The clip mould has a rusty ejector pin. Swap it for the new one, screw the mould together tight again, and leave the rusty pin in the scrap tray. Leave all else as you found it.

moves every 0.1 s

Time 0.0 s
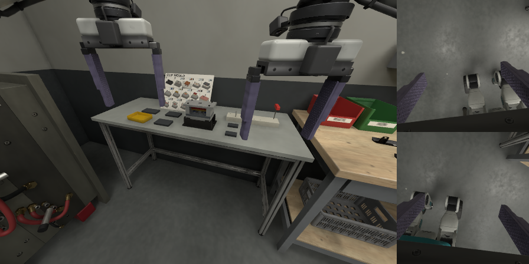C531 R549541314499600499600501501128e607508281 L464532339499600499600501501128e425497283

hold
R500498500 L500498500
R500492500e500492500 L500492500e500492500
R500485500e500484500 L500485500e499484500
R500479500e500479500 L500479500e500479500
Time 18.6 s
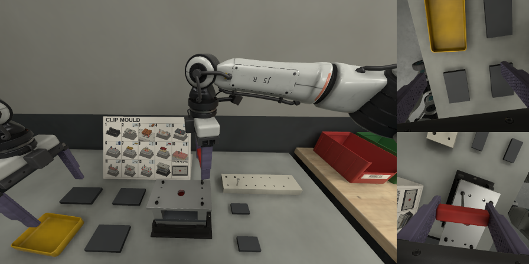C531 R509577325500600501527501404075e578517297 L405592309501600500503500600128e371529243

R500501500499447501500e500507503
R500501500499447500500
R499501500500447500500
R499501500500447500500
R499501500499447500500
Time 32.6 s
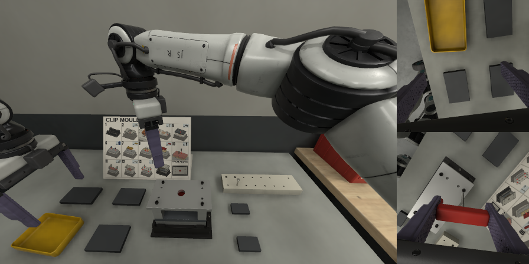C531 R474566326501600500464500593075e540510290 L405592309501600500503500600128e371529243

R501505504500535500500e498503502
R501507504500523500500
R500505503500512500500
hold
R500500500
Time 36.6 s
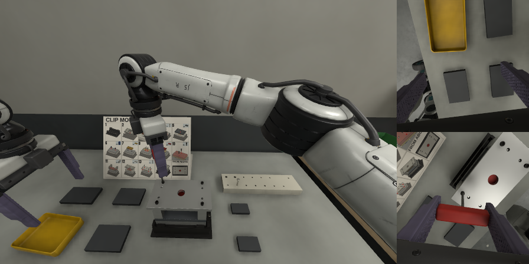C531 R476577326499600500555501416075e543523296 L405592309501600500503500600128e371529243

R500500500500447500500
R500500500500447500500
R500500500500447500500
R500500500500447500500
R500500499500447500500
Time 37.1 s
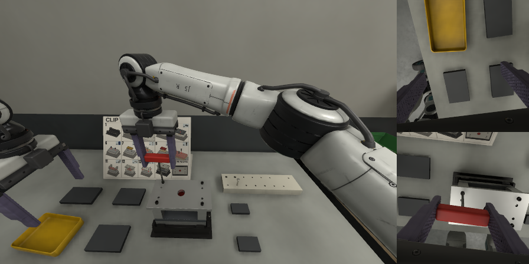C531 R476577327499600499600501503075e543524296 L405592309501600500503500600128e371529243

R500500499500447500500
R500499499499447500500
R499499500499451500500
R499499499500470500500
R500499499500490500500
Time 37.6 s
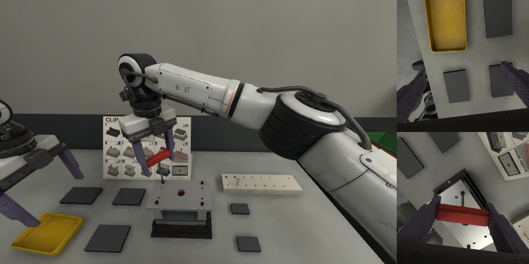C531 R476576328500600499569500572075e542525297 L405592309501600500503500600128e371529243

hold
hold
R500499499499505500500
R500498499499509500500
R500497499500509500500
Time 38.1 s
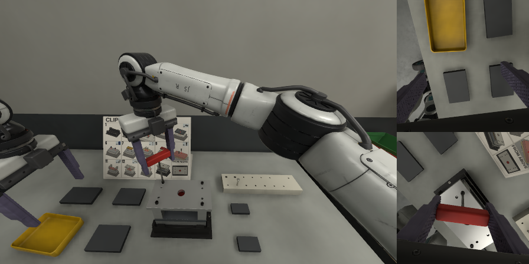C531 R476576328500600499575501566075e542525296 L405592309501600500503500600128e371529243

R500497500500508500500
R500496500499505500500
R500495500500503500500
R500494500
R501492500500501500500
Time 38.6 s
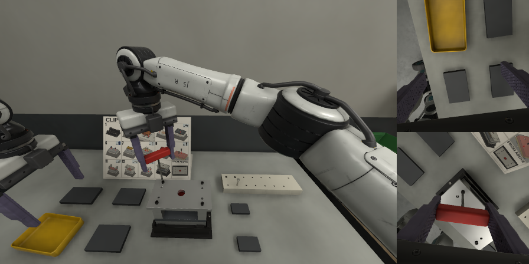C531 R476573327500600499580501561075e542524296 L405592309501600500503500600128e371529243

R503487499500504500500
R505483497500510500500
R507486496500524500500e507483497
R508493496500538500500e510485498
R508497496500544500500e511492500
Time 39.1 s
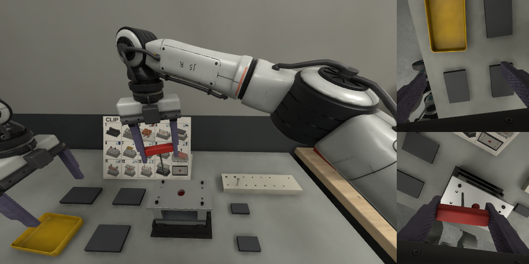C531 R480567325500600499598500520075e545517295 L405591309501600500503500600128e371529243

R509499496499545500500e512494501
R510499495499546500500e513495502
R510499494500546500500e514494501
R509499493500545500500
R509499494500545500500
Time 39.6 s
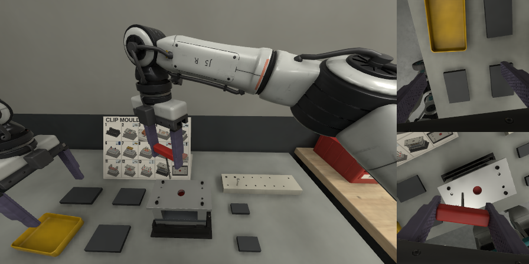C531 R485567322499600500578501438075e552514295 L405592309501600500503500600128e371529243

R509500495500545500500
R509500495500545500500
R510499494499546500500
R510499494499546500500
R511499494500545500500
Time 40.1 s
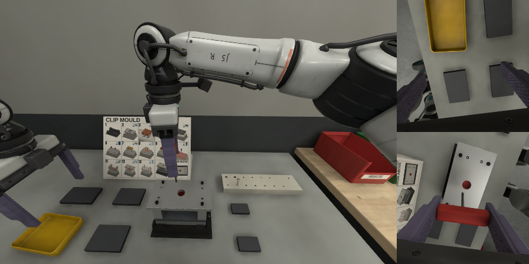C531 R489567318499600500511500401075e559511295 L405592309501600500503500600128e371529243

R511499494500545500500
R510499494500545500500
R510499495500545500500e511486493
R510499494500545500500
R510498494500545500500
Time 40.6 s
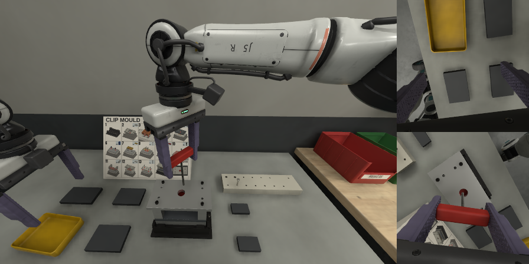C531 R495566315500600501426501433075e566504292 L405592309501600500503500600128e371529243

R510499494500545500500
R510499495500546500500
R510499494500546500500
R510498494499545500500
R510498495499545500500
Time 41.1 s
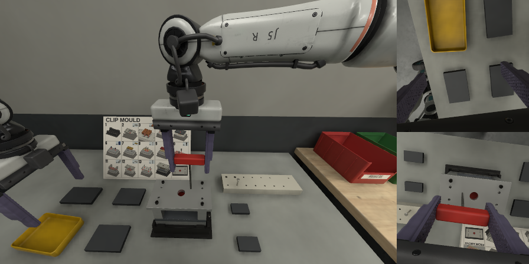C531 R500566312500600501401500514075e571498287 L405592309501600500503500600128e371529243

R510499495500545499500e505484487
R510500494500545499500e505483485
R510499493500545500500e505484485
R510500494500545500500
R510501495500543500500
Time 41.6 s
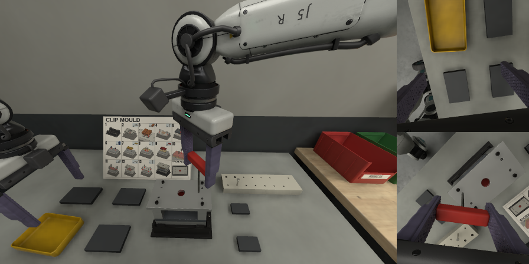C531 R505566310501600500440500580075e574489280 L405592309501600500503500600128e371529243

R508504496500533500500
R505507497499521500500
R502506499499510499500
hold
R500500500
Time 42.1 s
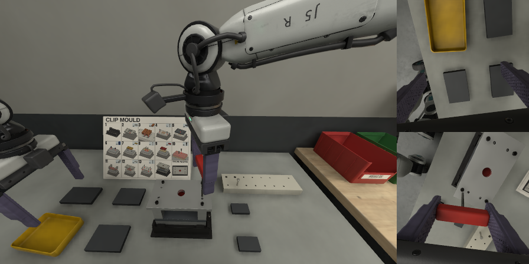C531 R508568309502600499472501596075e574487277 L405592309501600500503500600128e371529243

hold
hold
hold
R499507500501492501500
R499515499501485501500
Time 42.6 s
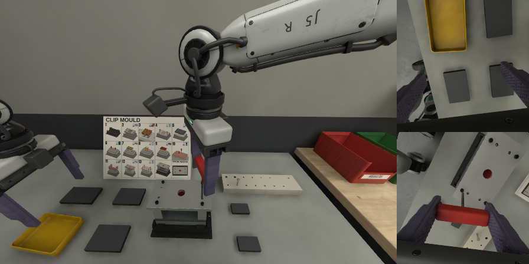C531 R507569309501600500467501594075e575487277 L405592309501600500503500600128e371529243

R500517499500487500500
R500515500500492500500
R499511500500496500500
R500506500
R500504501
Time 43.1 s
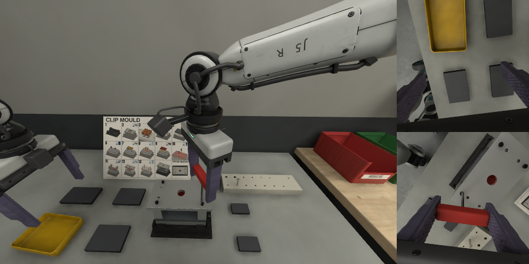C531 R507576309501600500454501589075e575490280 L405592309501600500503500600128e371529243

R501505501500499500500
R501506500500493500500
R501506500500487500500
R501506500500490500500
hold
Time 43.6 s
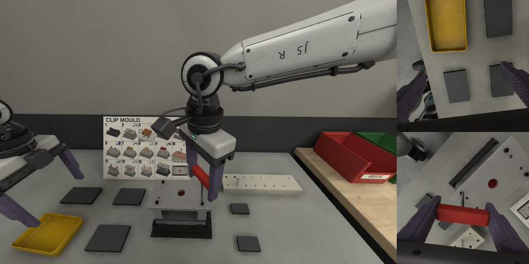C531 R507576309500600500443500582075e576491281 L405592309501600500503500600128e371529243

R500506500500499499500
hold
hold
R502504501499504500500
R503502501500508500500
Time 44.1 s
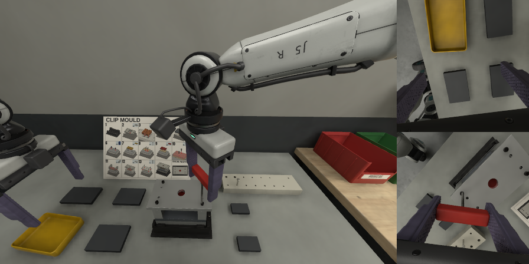C531 R507576309501600500446501584075e576491281 L405592309501600500503500600128e371529243

R504502501500509500500
R504502500500509499500
R501502501500510500500
R500503500500507499500
R499502500500493499500
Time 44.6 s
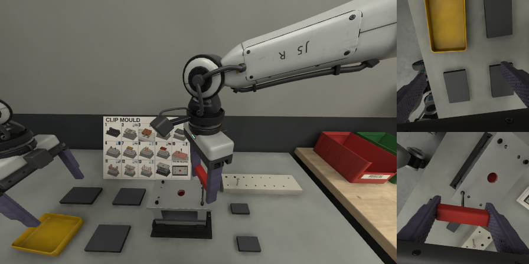C531 R508577309501600500457501590075e576490280 L405592309501600500503500600128e371529243

R499502500501481500500
R500502500500485500500
hold
hold
R500502500500477500500
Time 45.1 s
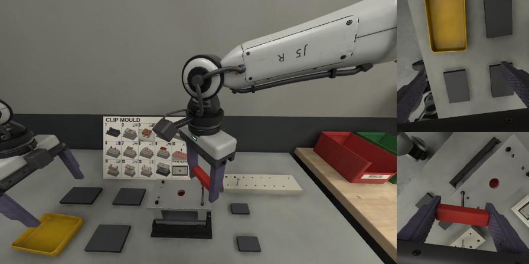C531 R508577309501600500442501582075e577492282 L405592309501600500503500600128e371529243

R500502500500455500500
R500502500500447500500
R500502499500446500500e506514510
R500502499500446500500
R500502499499446500500
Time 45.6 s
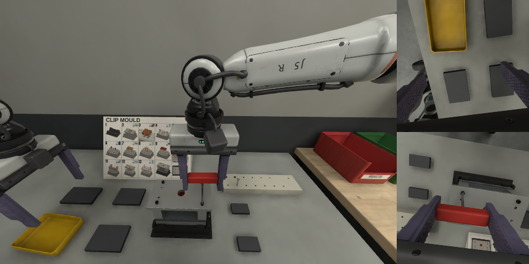C531 R507577307501600502400501491075e580499287 L405592309501600500503500600128e371529243

R500502499499446500500
R501502499499447500500
R501502499499447500500e504513507
R501502499499446500500
R501502499500446500500
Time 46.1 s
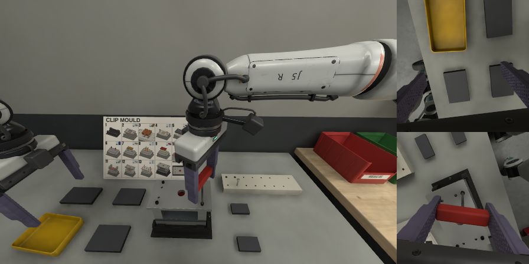C531 R508577307499600502455501411075e582507291 L405592309501600500503500600128e371529243

R501502500500446500500
R502502500499446499500
R502502500499447499500e500512505
R502502500500447499500
R502502499500446499500
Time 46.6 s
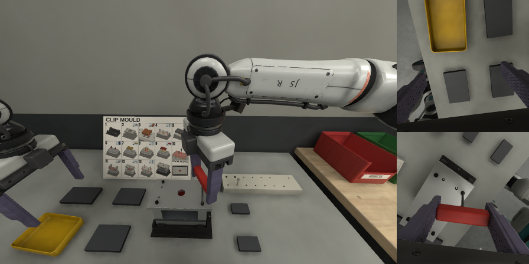C531 R509576307498600501552502414075e583514295 L405592309501600500503500600128e371529243

R502502500500446499500
R502502500499447499500
R502502500499447499500e499510504
R502501500500446499500
R501501500500446499500
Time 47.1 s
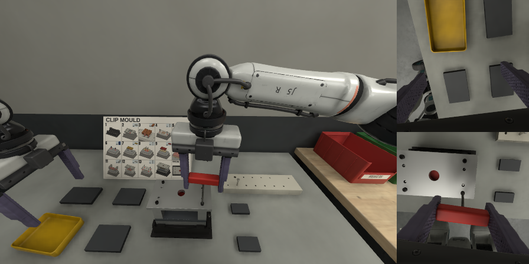C531 R510577308498600500599502489075e583520297 L405592309501600500503500600128e371529243

R501501501500447499500
R501501501500447499500e498509503
R501501501500450499500
R501501501500469499500
R501501500500489499500
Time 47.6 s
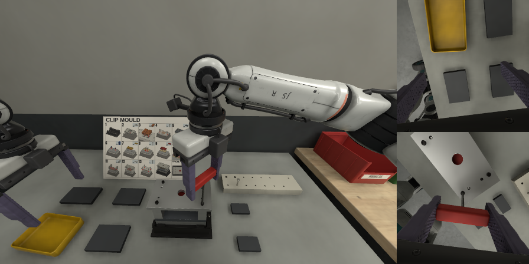C531 R509577309499600498572501570075e582525298 L405592309501600500503500600128e371529243

hold
hold
R502501501500505499500
R502500501500510499500
R502498501500510499500
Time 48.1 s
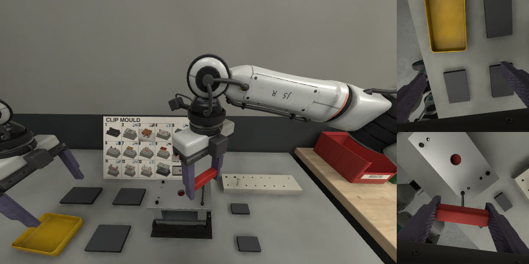C531 R509577309499600498577502564075e582525298 L405592309501600500503500600128e371529243

R501497500501508499500
R501495500501506499500
R501493500
R500493499
R501493499500501500500e501493498
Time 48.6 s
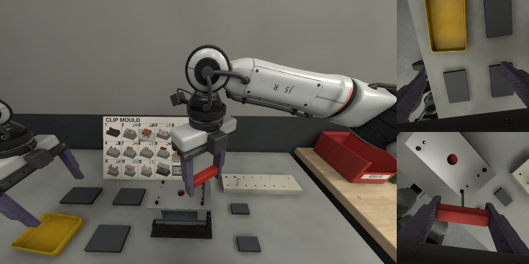C531 R510574308500600499581500558075e582523298 L405592309501600500503500600128e371529243

R506487502500504500500e505485494
R513482506500508500500e511479490
R528490512499517500500e524488489
R541501519500526500500
R547509521500529500500
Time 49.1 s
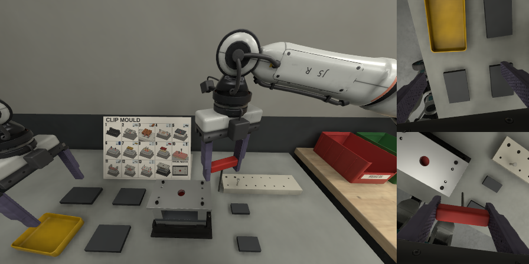C531 R522569314500600499593501536075e592517293 L405592309501600500503500600128e371529243

R547511521500530500500
R546512522500530500500
R546511523500529499500
R546512522500529499500
R546512522500529500500e524506485
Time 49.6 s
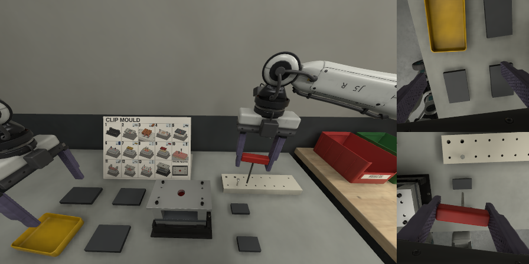C531 R550577326499600499596501474075e609523286 L405592309501600500503500600128e371529243

R547512522500529500500
R547511521500529499500
R547512521500529499500
R547512521501529499500
R547512522501530499500
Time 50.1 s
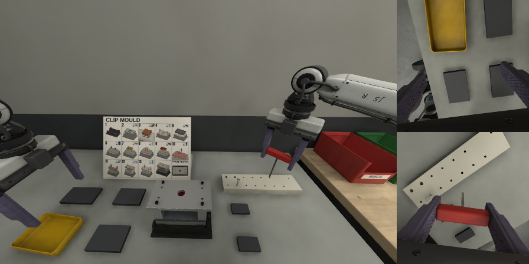C531 R574583336498600499571501430075e619528279 L405592309501600500503500600128e371529243

R548511522500530500500
R548511522500529500500
R548511522501529499500e503502497
R547511523501529499500
R544511523501527499500
